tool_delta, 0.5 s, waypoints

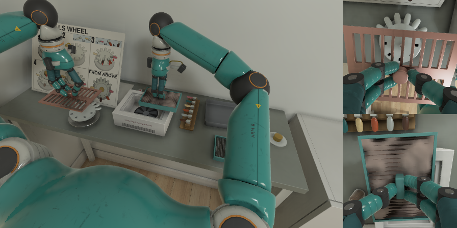R -17 404 563, 1 100 0, -23 0 -97, 6, tips 0 -12 145, 12 12 146, -12 12 146. L -319 379 516, 0 100 0, 97 0 -24, 11, tips 0 18 145, 12 -9 146, -12 -11 146. Base. Camera 1326, 4 67 74, 100 -6 0

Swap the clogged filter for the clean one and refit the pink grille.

R692446499500500496494t500521489i500484493m500484493 L500500500500500500489t500480491i500514493m500518492
